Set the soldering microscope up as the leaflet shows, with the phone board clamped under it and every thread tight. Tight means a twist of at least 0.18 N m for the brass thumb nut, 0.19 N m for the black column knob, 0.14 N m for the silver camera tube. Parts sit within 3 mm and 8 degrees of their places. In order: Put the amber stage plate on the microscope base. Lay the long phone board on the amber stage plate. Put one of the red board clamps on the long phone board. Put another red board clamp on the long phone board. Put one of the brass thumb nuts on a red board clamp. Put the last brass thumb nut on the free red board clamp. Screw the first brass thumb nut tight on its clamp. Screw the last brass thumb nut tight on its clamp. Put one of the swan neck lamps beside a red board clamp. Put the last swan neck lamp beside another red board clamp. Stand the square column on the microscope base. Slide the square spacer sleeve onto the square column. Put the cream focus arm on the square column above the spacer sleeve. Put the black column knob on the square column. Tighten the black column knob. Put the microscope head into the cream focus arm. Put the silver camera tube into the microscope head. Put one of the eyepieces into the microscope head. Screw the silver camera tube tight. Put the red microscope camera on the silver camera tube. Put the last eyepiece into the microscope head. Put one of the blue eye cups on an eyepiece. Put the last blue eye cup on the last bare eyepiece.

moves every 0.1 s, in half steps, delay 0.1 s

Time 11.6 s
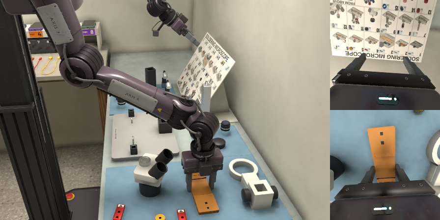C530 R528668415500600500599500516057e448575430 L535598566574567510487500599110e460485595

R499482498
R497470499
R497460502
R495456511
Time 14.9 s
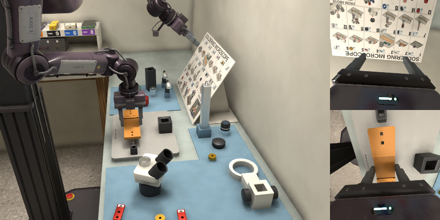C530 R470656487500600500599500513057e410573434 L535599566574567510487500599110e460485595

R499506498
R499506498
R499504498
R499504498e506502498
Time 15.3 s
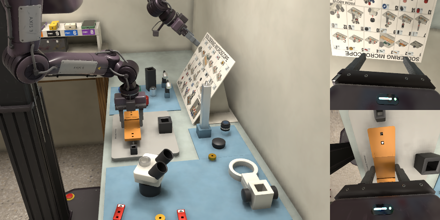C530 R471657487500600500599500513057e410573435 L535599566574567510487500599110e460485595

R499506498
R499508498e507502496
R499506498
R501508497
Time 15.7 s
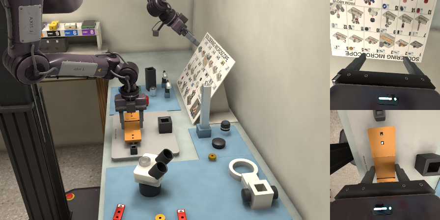C530 R471659487500600500599500513057e411574434 L535598566574567510487500599110e460485595

R499508498
R499508498
R499510498
R499510498e509502496
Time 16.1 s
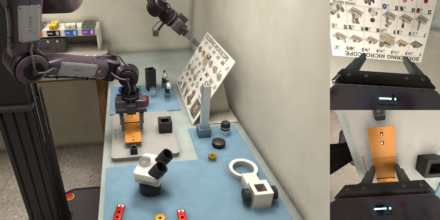C530 R471661487500600501599500513057e410573435 L535598566574567510487500599110e460485595

R499496498e504502499
hold
hold
hold
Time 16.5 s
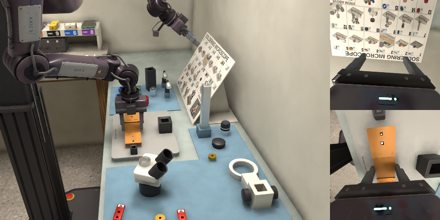C530 R471660487500600500599500513057e410573434 L535599566574567510487500599110e460485595

hold
hold
R499498498497500499500
R497498499492500498500
R499500498490500499500
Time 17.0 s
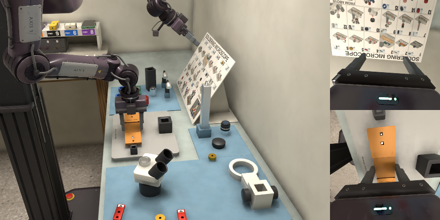C530 R471660487501600497599500513057e412574434 L535598566574567510487500599110e460485595

R499500498
R499502498
R499502498
R499502498
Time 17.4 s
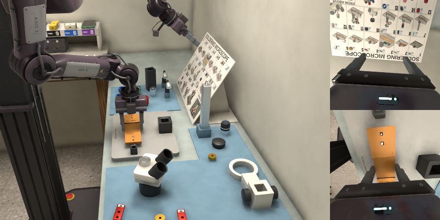C530 R471661487500600494599501513057e414574435 L535599566574567510487500599110e460485595

R497504499
R499504498
R499504498e505502497
R499504498
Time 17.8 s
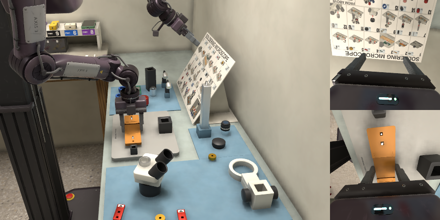C530 R471662487500600494599501513057e414574435 L535599566574567510487500599110e460485595

R499504498e507502493
R499504498
R499504498
R499504498
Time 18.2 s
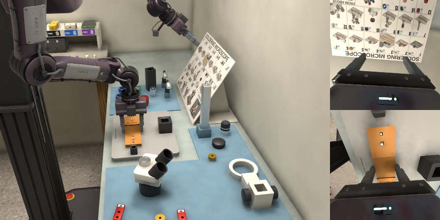C530 R471663487500600494599501513057e415575434 L535598566574567510487500599110e460485595

hold
R499502498
R499504498
R499506498
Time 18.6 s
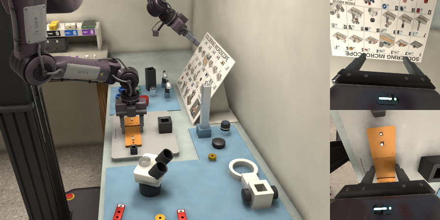C530 R471664487501600494599500513057e415574434 L535598566574567510487500599110e460485595

R499498498
hold
hold
hold
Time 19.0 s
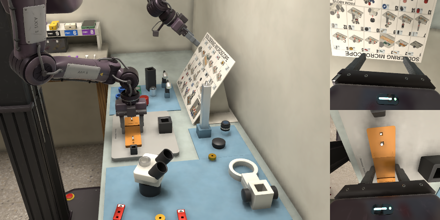C530 R471664487500600494599501513057e415575434 L535599566574567510487500599110e460485595

hold
hold
R499500498500500500514
R499500498500500500510
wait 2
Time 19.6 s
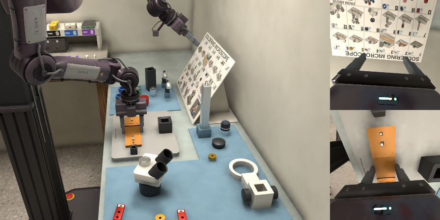C530 R471664487500600494599500513062e415574434 L535598566574567510487500599110e460485595

hold
hold
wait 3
R498496497
R498484497
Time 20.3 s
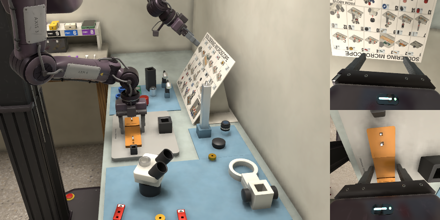C530 R471664487500600494599501513067e415575434 L535599566574567510487500599110e460485595

R499468498502500499500
R499448498504500499500
R498430497504500499500
R496420491506500501500
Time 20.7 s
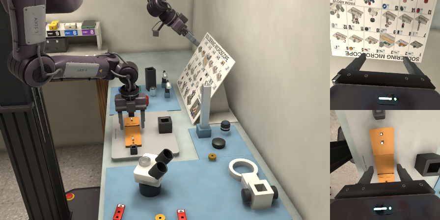C530 R471655487501600496599500513067e415575428 L535599566574567510487500599110e460485595

R496422486506500501500
R498452489e536504449
Re519500463
R499498498e505498475
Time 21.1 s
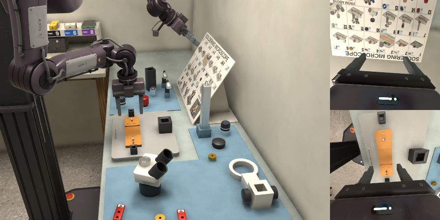C530 R470642485501600499599500513067e421576417 L535598566574567510487500599110e460485595

Re501498480
Re498500482
Re497500485
hold
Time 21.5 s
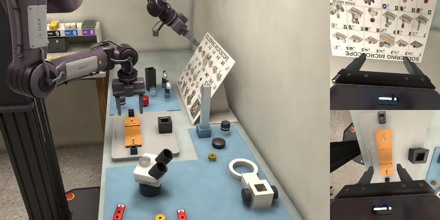C530 R470642485500600499599500513067e422575413 L535599566574567510487500599110e460485595

Re495498489
hold
hold
Re498500494
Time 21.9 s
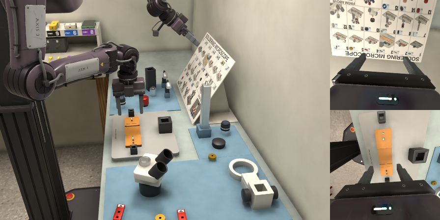C530 R470642485500600499599500513067e422575411 L535599566574567510487500599110e460485595

hold
hold
R498498497501500502473
R494488477501502502500
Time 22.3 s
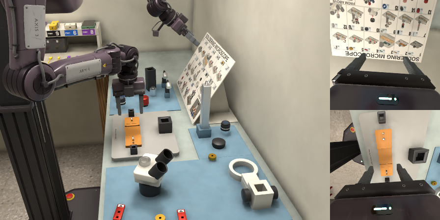C530 R470642485500600499599500513067e421575410 L535599566574567510487500599110e460485595

R490476449502504499500
R488478421502506499500
R484488405500506500500
R484494400500506500500
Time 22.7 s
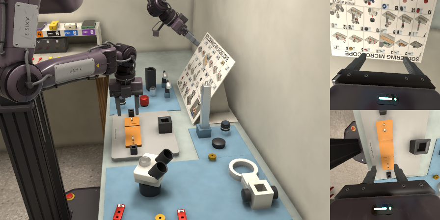C530 R468638472500600500600500510040e410570400 L535599566574567510487500599110e460485595

R486496401499506498500e435466471
R488494402497506499500e435464486
R489494401500506500500e430462503
R490494403500506500500
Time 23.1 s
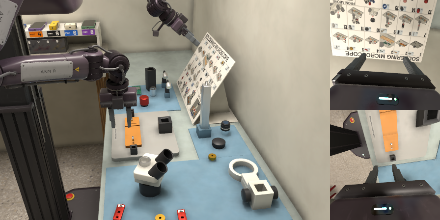C530 R466637451500600500600500505040e395562397 L535598566574567510487500599110e460485595

R483496381501508502500
R481498382501508502500
R488500395498506501500
R500504399497508499500
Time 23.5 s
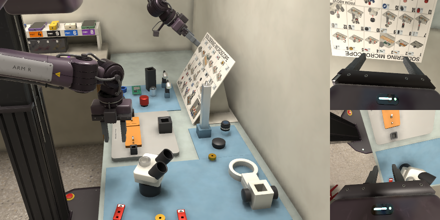C530 R464636428500600501600500500040e380556413 L535598566574567510487500599110e460485595

R508510401498510501500e523528595
R516516402500510500500e553544568
R520518405500510500500e567550532
R519522413500510500500
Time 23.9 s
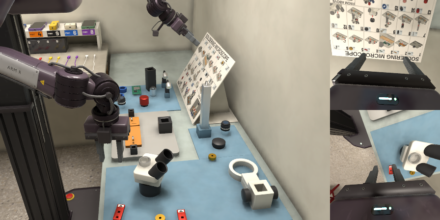C530 R466639407500600500600500492040e389564429 L535599566574567510487500599110e460485595

R518528426500510500500
R513538448500508500500
R509548470
R503552486
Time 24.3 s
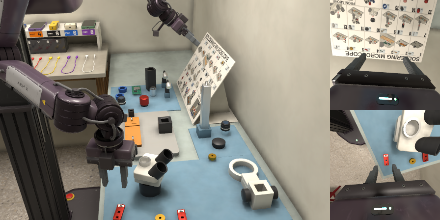C530 R470648392500600501599500486040e396568423 L535598566574567510487500599110e460485595

R498546494e490492446
R499534498
R499522498
R499510498
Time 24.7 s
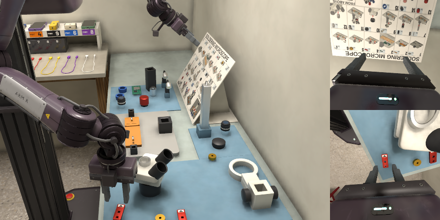C530 R470656392500600500599500486040e394567415 L535598566574567510487500599110e460485595

R498502501
R498500501
hold
hold
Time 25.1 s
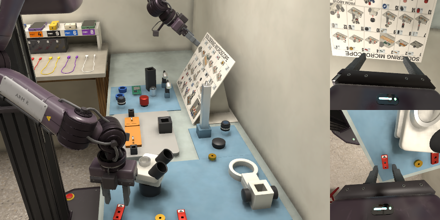C530 R470657392500600500599500486040e394567415 L535598566574567510487500599110e460485595

hold
hold
R500500500
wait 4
L498496504502500499500
L497496509504502499500e493502504
L496494515507504500500
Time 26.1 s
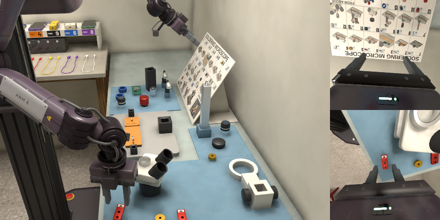C530 R470657392500600500599500486040e394567415 L535598567574567510487499599110e459485595

R498498501 L495492521510504501500e483504514
L495492525512504499500e476508518
L492492532514506500500e473508518
L490490536517506501500e468508521
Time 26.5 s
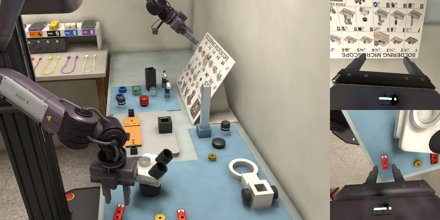C530 R470657392500600500599500486040e394567415 L534597573574566514492488599110e454486599

L490488538519508499500e464510522
L487490542522508500500e460512522
L485488546523508502500e453514524
L482488548526510502500e451516523
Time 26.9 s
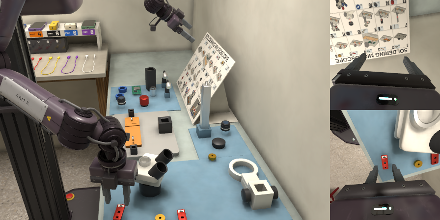C530 R470657392500600500599500486040e394567415 L532595582575564519498474596110e444489604

L477492549527510504500e448520523
L475492548528510505500e442524522
Re500502500 L473492549531512506500e439526517
L469496547531512506500e437530513
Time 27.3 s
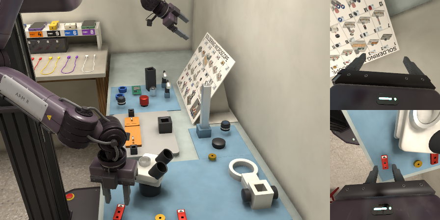C530 R470657392500600500599500486040e394566414 L527593594574562527507453588110e431494609

L467498544530512509500e433534511
L464498543531512510500e432536507
L462502540531512510500
L460506537532512512500e433542497
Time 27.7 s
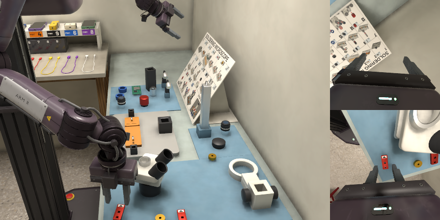C530 R470657392500600500599500486040e394568415 L519594604572560534519435574110e415502611

L450510541534510518500e430548492
L435518551536502524500e427554484
L425524553534494530500e428560479
L422526542531492532500e432568471
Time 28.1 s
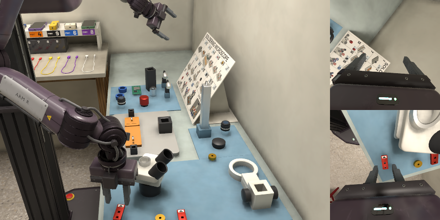C530 R470657392500600500599500486040e394567414 L504599616560563550536423553110e399515608

L422530528526494535500e437570463
L426534511520496537500e446572455
L428538497515500540500e452572450
L434540484509502542500e460572445
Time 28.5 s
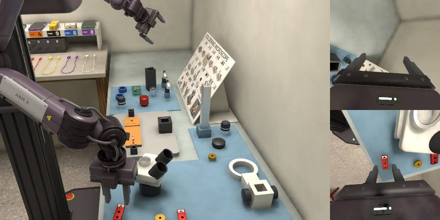C530 R470657392500600500599500486040e395567415 L490606618542569560555429544110e385531598

L439540474505504543500e467570440
L444540463499508542500e473566438
L451538456495512539500e479562437
L458534449491514537500e487558437
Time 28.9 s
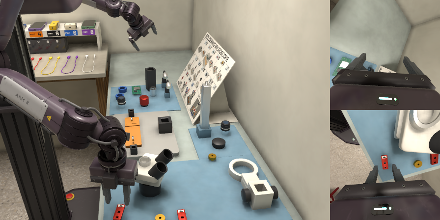C530 R470657392500600500599500486040e395567415 L476616609519580557579453539110e379546584

L465532441489514534500e494554437
L473528441488516532500
L479524440486518529500
L482520440485518524500
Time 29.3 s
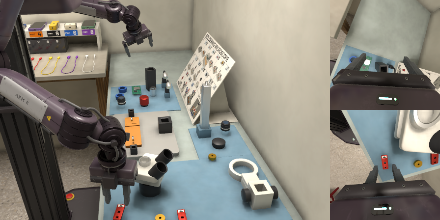C530 R470657392500600500599500486040e395567415 L471622598507588548591475532110e379556571

L485516442486518522500
L489512447486518519500
L492508452487516516500e505524451
L495508457487514513500
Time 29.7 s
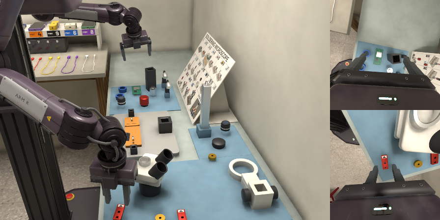C530 R470657392500600500599500486040e395567415 L469625586500593538597492521110e380563559

L497506463489512509500
L497504473493508507500
L497502481493506504500
L499500488495504503500
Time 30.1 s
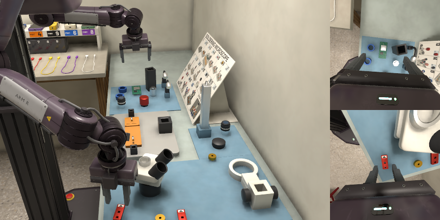C530 R470657392500600500599500486040e395567415 L468626579496595531599499514110e381566553

L499498496
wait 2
L497500499
L497500499500500500460
L497510499500500500460
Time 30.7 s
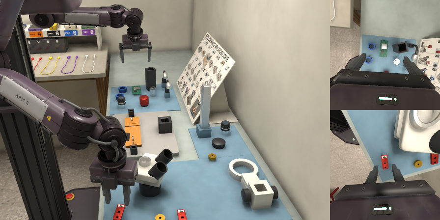C530 R470657392500600500599500486040e395567415 L468626579496595531599500513110e382566552

L497524502500500500460
L495542503
L494556502499500498462
L495564503
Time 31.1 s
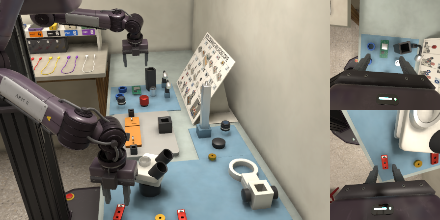C530 R470657392500600500599500486040e395567415 L468637579496595530599500513070e382565556

L494566502e507496522
L494564502
L494562502502502499500e512502514
L494550502
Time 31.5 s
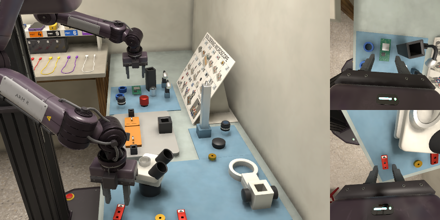C530 R470657392500600500599500486040e395567415 L467650580496595531599500513060e385565560

L494534502
L496518501
hold
hold
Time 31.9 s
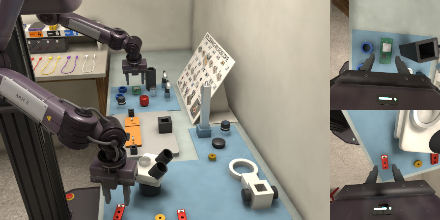C530 R470657392500600500599500486040e395567415 L466655580496595531599500513060e386565561

hold
hold
L500500500
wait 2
L500498500500500500494
L500502500
L500506500
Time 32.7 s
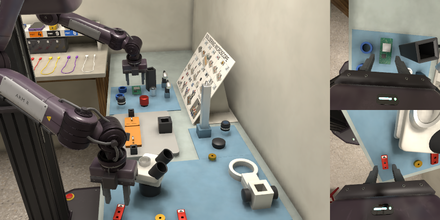C530 R470657392500600500599500486040e395567415 L466655580496595531599500513060e386566561

L500508500500500500504
L500510500
L500510500
L500508500
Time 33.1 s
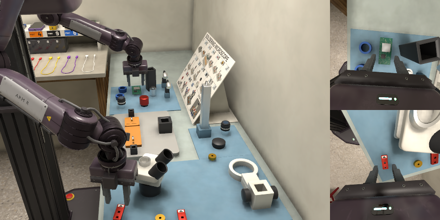C530 R470657392500600500599500486040e395567415 L467658580496595531599500513054e388566561

L500510500
L498510501
L499508503
L498510501
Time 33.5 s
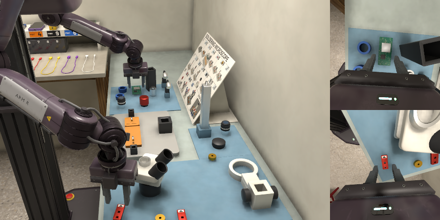C530 R470657392500600500599500486040e395567415 L467660581496595531599500513054e389567562

L500510500
L500510500
L500510500
L498512501
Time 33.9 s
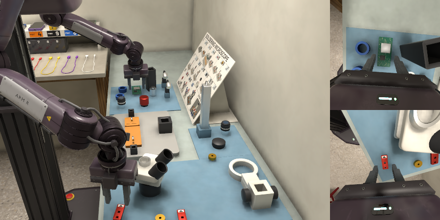C530 R470657392500600500599500486040e395567415 L467663581496595531599500513054e390567562

L498510501
L498508501
L498508501
L499506498
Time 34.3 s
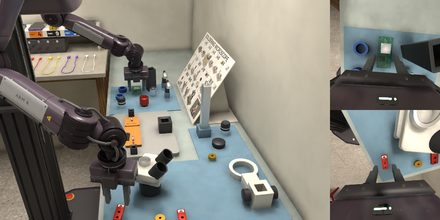C530 R470657392500600500599500486040e395567415 L467665581496595531599500513054e391567562

L499502498
hold
hold
L497500499499498498496
L494500499499498498494
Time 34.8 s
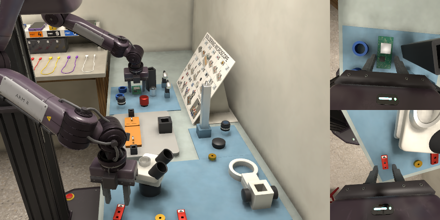C530 R470657392500600500599500486040e395567415 L467665581497595531599499513054e391568562

L494500499500500500500
hold
hold
hold
hold
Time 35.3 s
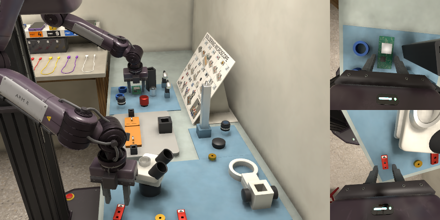C530 R470657392500600500599500486040e395567415 L467666581496595531599499513054e391567562

hold
L499498498500500500494
hold
L500498500500500500494
